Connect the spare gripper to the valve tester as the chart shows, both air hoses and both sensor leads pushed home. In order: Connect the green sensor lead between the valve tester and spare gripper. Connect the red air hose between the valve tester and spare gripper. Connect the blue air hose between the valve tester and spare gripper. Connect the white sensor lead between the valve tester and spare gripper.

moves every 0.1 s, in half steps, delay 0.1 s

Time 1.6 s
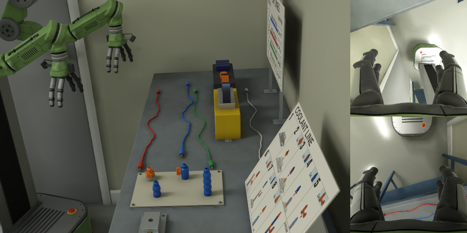C526 R381665656500600500536500593126t518426647i518574647m482574647r482426647e310630650 L424665740500600500463500407126t518574647i518426647m482426647r482574647e351626741

R498498499 L498498499
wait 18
B502500501
B509501505
R498500499 B518503511
B527504516
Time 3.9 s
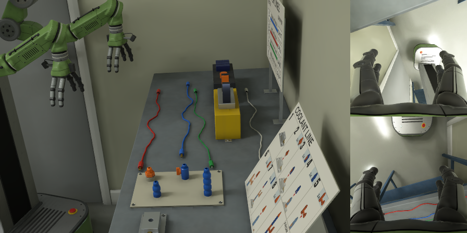C526 R384664656500600500535500594126t518426647i518574647m482574647r482426647e314630649 L425664742500600500465500406126t518574647i518426647m482426647r482574647e354626741

B536505520
B543507524
B549508528
B553509531
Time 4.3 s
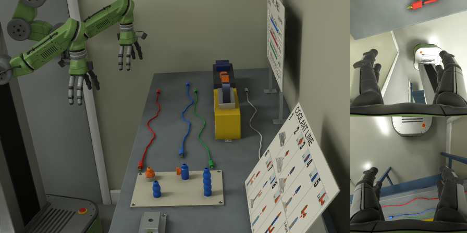C526 R405665659500600500529500596126t518426647i518574647m482574647r482426647e334630647 L440665746500600500471500404126t518574647i518426647m482426647r482574647e368627741

B557509534
B559510535
B560510535
B560510534
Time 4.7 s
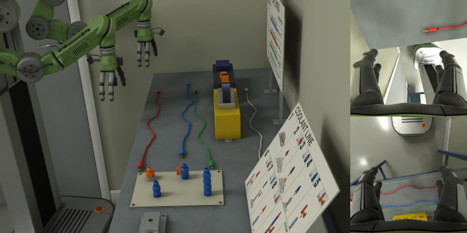C526 R436665666500600500518500598126t518426647i518574647m482574647r482426647e364630646 L462665757500600500482500402126t518574647i518426647m482426647r482574647e388626743

B557510533
B553509530
B548508528
B541506524
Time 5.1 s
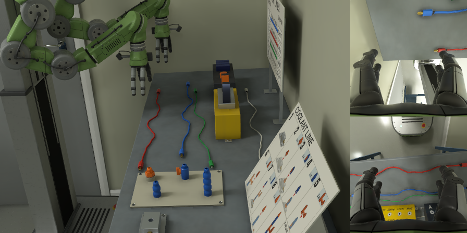C526 R458665674500600500510500599126t518426647i518574647m482574647r482426647e390630648 L477665766500600500490500401126t518574647i518426647m482426647r482574647e406626747

B534505520
B525504514
B516502510
B507501504
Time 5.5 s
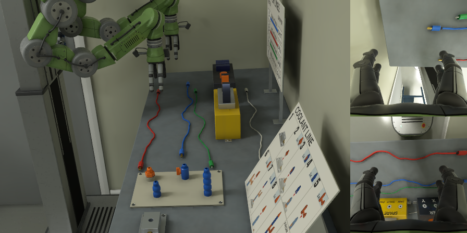C526 R471665679499600500505500600126t518426647i518574647m482574647r482426647e404630650 L485665773499600500495500400126t518574647i518426647m482426647r482574647e414626749

hold
hold
hold
hold
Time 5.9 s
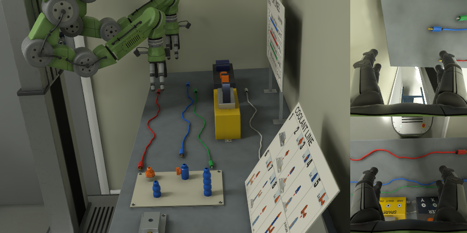C526 R470665679500600500505500600126t518426647i518574647m482574647r482426647e404630650 L484665772500600500494500400126t518574647i518426647m482426647r482574647e415626750

hold
R531502480500510500500t500505500i500495500m500495500r500505500 L517504484500514500500t500495500i500505500m500505500r500495500
R557504456500520500500t500510500i500490500m500490500r500510500 L526506468500528500500t500489500i500511500m500511500r500489500
R555508427500530500500t500512500i500489500m500489500r500511500 L528508454500538500500t500488500i500512500m500512500r500488500
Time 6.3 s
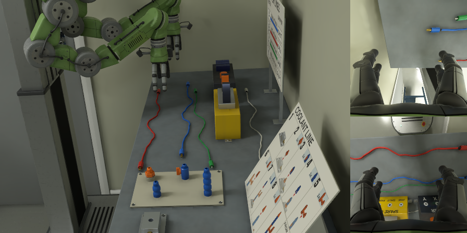C526 R478666673499600500515500599117t518433647i518566647m482566647r482434647e409630651 L488666768499600500482500402117t518566647i518434647m482434647r482566647e417627749

R539510403500534500500t500510500i500489500m500489500r500511500 L522510448500540500500t500490500i500511500m500511500r500489500
R525508388501538498500t500507500i500489500m500489500r500511500e505502476 L514508446501542498500t500493500i500511500m500511500r500489500
R518508384499538498500t500505500i500489500m500489500r500511500 L508506446499542498500t500495500i500511500m500511500r500489500
R508510383499538498500t500505500i500489500m500489500r500511500 L504510445498542499500t500495500i500511500m500511500r500489500
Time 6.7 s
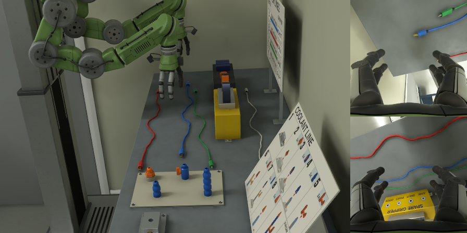C526 R484668653499600501537500593097t518442647i518555647m482555647r482445647e411631647 L492668759500600500456500410096t518558647i518445647m482445647r482555647e419629747

R503510384498538499500t500506500i500489500m500489500r500511500 L508512446500542500500t500494499i500511499m500511499r500489499
R503510386498538499500t500507500i500489496m500489496r500511496e505498476 L514512448500542500500t500493500i500511495m500511495r500489495
R505510391498538499500t500508499i500489491m500489491r500511491e511498476 L517510451498542499500t500492500i500512490m500512490r500488490e512500489
R509510394498538499500t500508500i500488486m500488486r500512486e518496474 L517512451498542499500t500491499i500513485m500513485r500487485e512496489
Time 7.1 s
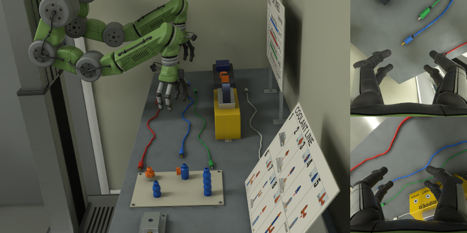C526 R485670630500600501561499579075t518450647i518541644m482541644r482459644e413631642 L494671748500600500431500428074t518550647i518460642m482460642r482540642e421631745

R511512395498540499500t500509496i500489487m500489487r500511487e526498470 L517512451500540500500t500491496i500511488m500511488r500489488e512496487
R517512392498540499500t500509493i500489492m500489492r500511492 L515514450500542500500t500491492i500511493m500511493r500489493e516498488
R526512393498538499500t500509489i500490496m500490496r500510496e526502476 L515514450498542499500t500491489i500510498m500510498r500490498e517508486
R531512395498538499500t500511487i500492499m500492499r500508499 L515516450498542499500t500488487i500506499m500506499r500494499
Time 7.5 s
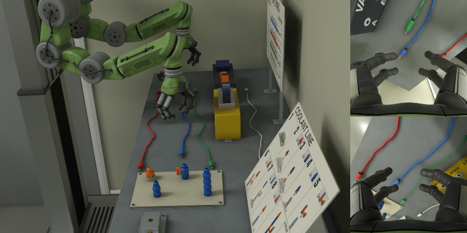C526 R489673605500600501583500556047t518463638i518526631m482526631r482474631e420631634 L499674736499600500411499455045t518536637i518475631m482475631r482525631e424631742

R534514393498538499500t500511490 L517518451499542498500t500490492i500505500m500505500r500495500
R536518394498540499500t500509495i500497500m500497500r500503500 L517526451498542499500t500492496
R539524399498540499500t500507499 L516534453500540500500t500494499
R546532407496538499500t500505500 L513542458500534500500t500495499
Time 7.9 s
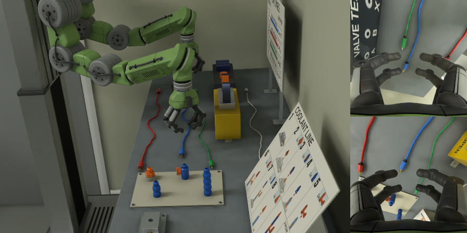C526 R498678583498600501595501530032t518475631i518522631m482522631r482478631e432630622 L502680726499600501401499483031t518525631i518478631m482478631r482522631e428634739

R553542420497536497500t500505500 L510546465499526498500t500496500
R555550448497530497500t500503500 L507546475499520498500t500497500
R554552474497522497500 L505542483498514499500
R545542495497514497500 L503530488498510499500
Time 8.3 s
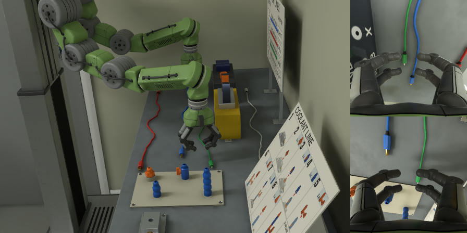C526 R508688572498600501599502513028t518478631i518522631m482522631r482478631e443628613 L504689720499600500400499496028t518522631i518478631m482478631r482522631e430639737

R535528502499510496500 L502520494501506498500
R519518506 L499512498501504498500
R505510506499502498500 L496508499
R499504504
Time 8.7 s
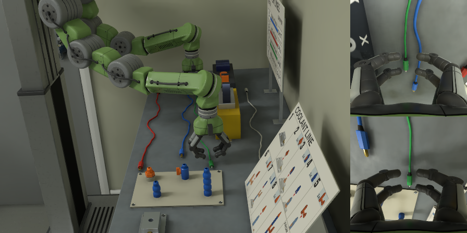C526 R513693572499600501600501507028t518478631i518522631m482522631r482478631e447628612 L505692719500600500400500499028t518522631i518478631m482478631r482522631e430640736

L498500501
hold
L499500504
hold
R497498503
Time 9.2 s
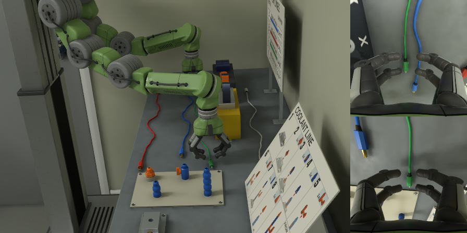C526 R513693572500600500600500508028t518478631i518522631m482522631r482478631e446628612 L505693719500600500400500499028t518522631i518478631m482478631r482522631e430640736

L497498503
hold
L497498503
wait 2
R501514502498502499500 L505514506498496499500
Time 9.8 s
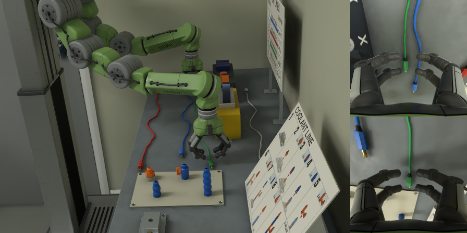C526 R513693572500600500600500508028t518478631i518522631m482522631r482478631e446628612 L505692719500600500400500499028t518522631i518478631m482478631r482522631e430640736

R501530502498504499500 L512530508498494499500
R501534504 L510538507
R501526502 L503532503500498500500
R498516501 L498520501
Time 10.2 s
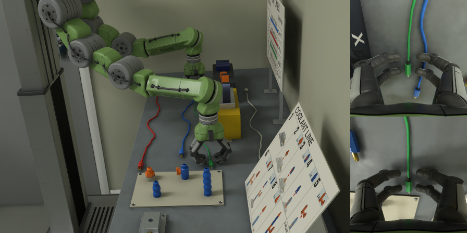C526 R513700572500600500600500506028t518478631i518522630m482522631r482478631e447629612 L507700720499600500400499496028t518522631i518478631m482478631r482522631e431642737

R496506501 L498506501
L498506501
Rt500499500
hold
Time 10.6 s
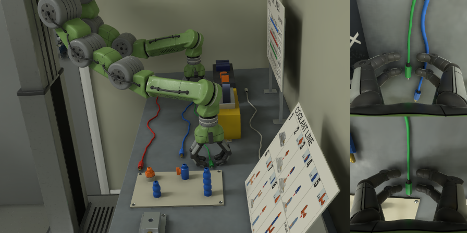C526 R513700572500600500600500506028t518478630i518522630m482522630r482478630e447629612 L507700720499600500400499496028t518522631i518478631m482478631r482522631e432642737

hold
L498504501
R498500501t500502500i500498500m500497500r500502500 L498502501t500498500i500503500m500503500r500497500
Rt500505500i500495500m500495500r500505500 Lt500495500i500505500m500505500r500495500
Li500505500m500505500
Ri500495500m500495500r500505500 Li500505500m500505500r500495500
R499498504t500502500i500496500m500495500r500505500 Lt500497500i500505500m500505500r500495500
